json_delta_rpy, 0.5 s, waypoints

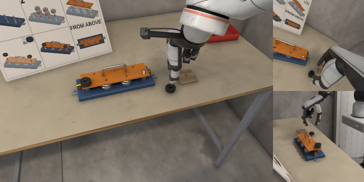R 555 75 88, 0 0 -100, 91 -40 0, 27, tips 21 33 176, 22 100 178, 9 62 105, -14 57 94, -30 55 84. Camera 139 359 507, 65 -25 -72, -36 -93 0

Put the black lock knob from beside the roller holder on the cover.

{"arm": {"position": {"x": -0.8, "y": -5.8, "z": -63.4}, "rotation": {"roll": -0.4, "pitch": 0.0, "yaw": 0.9}, "thumb": {"thumb_x": 0.1, "thumb_y": 0.1, "thumb_z": 0.0}, "index": {"index_x": -0.3, "index_y": 0.2, "index_z": -0.1}, "middle": {"middle_x": -0.1, "middle_y": 0.5, "middle_z": -0.3}, "ring": {"ring_x": -0.1, "ring_y": 0.0, "ring_z": -0.1}, "little": {"little_x": 0.4, "little_y": 0.0, "little_z": -0.1}}}
